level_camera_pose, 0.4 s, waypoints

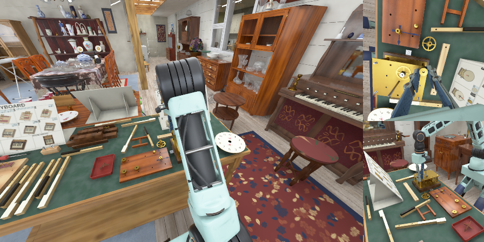R -52 486 586, 0 100 0, -69 0 72, 25. Base. Camera 603, 0 58 81, 100 0 0
R487621396500600500431500572025 B500500500

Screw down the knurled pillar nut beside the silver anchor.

R487621396500600500426500567000
